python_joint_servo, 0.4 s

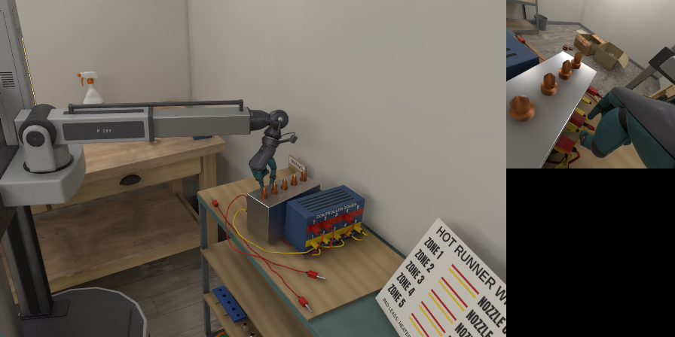R joints -1 89 305 -24 -109 150, 790 -76 981, 21 -10 -97, -85 -52 -13, 6, tips 15 30 121, 16 70 123, 7 32 76, -8 28 69, -18 30 61. Torso joints 704. Base. Camera 516 -1583 1884, 13 87 -48, 99 -14 1
arm.servo_j([-0.016, 1.551, 0.305, -0.417, -1.911, 2.613])
arm.gripper.move(0.006)
arm.move_thumb(0.015, 0.030, 0.121)
arm.move_index(0.016, 0.070, 0.123)
arm.move_middle(0.007, 0.032, 0.076)
arm.move_ring(-0.008, 0.028, 0.069)
arm.move_little(-0.018, 0.030, 0.061)
torso.move(0.704)
base.move(0.000, 0.000, 0.000)

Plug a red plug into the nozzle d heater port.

arm.servo_j([-0.078, 1.560, 0.265, -0.511, -1.846, 2.461])
arm.gripper.move(0.010)
arm.move_thumb(0.015, 0.027, 0.122)
arm.move_index(0.015, 0.068, 0.123)
arm.move_middle(0.006, 0.036, 0.084)
arm.move_ring(-0.008, 0.030, 0.076)
arm.move_little(-0.018, 0.032, 0.070)
base.move(0.000, 0.000, -0.001)
